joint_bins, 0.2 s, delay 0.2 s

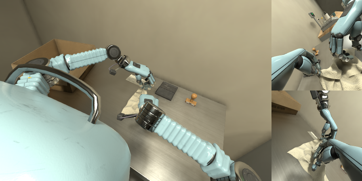R joints 73 41 -52 127 40 -89 65, 503 45 971, 0 0 -100, 92 40 0, 24, tips 16 68 127, 25 109 128, 6 109 127, -11 110 123, -28 112 107. L joints 78 65 -56 84 113 -53 -34, 631 108 1004, 5 -1 -100, -47 88 -3, 0, tips 16 -83 124, 24 -98 126, 6 -99 126, -11 -96 122, -27 -100 106. Torso joints 330. Camera 134 -91 1462, 66 33 -68, 51 -85 9

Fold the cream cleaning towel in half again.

122 124 120 125 116 130 132 57 128 128 128 128 128 128 128 128 128 128 128 128 128 128 128 128 128 128 128 128 128 128 0 128 128 128 128 128 128 128 128 128 128 128 128 128 128 128 128
